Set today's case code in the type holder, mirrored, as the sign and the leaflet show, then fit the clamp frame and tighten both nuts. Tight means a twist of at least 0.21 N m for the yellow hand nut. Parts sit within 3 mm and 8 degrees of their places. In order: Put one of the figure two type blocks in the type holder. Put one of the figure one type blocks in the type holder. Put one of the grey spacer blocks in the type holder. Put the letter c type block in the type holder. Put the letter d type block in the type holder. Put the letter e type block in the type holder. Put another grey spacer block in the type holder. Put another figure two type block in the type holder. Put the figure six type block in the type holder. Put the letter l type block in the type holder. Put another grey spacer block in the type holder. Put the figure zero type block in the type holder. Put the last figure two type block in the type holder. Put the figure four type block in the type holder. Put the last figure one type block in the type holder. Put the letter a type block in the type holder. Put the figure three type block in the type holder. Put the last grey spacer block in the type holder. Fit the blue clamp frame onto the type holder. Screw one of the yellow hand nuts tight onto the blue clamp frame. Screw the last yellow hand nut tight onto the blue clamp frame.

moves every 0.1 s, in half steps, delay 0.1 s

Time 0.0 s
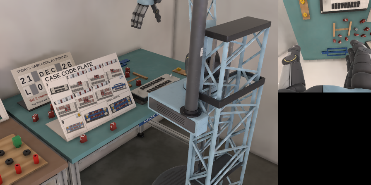C529 R510627703500600500424500435152t500408676i530590678m500590678r470590678e563523606

hold
E505500
E519501
E541502
E565503
E590503
E612504
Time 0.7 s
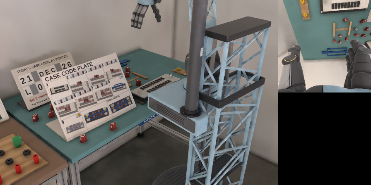C529 R510627703500600500424500435152t500408676i530590678m500590678r470590678e563523606

E632505
E649506
E663506
E673506
E678507
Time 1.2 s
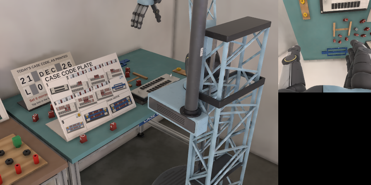C529 R510627703500600500424500435152t500408676i530590678m500590678r470590678e563523606

E680507
E677507
E670506
E658506
E643505
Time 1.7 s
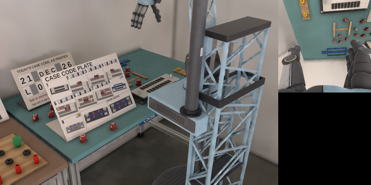C529 R510627703500600500424500435152t500408676i530590678m500590678r470590678e563523606

E625505
E604504
E581503
E555502
E531501
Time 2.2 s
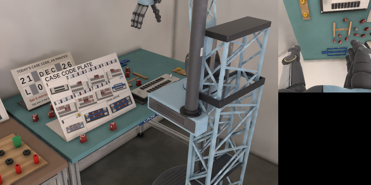C529 R510627703500600500424500435152t500408676i530590678m500590678r470590678e563523606

hold
hold
hold
hold
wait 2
B498500500
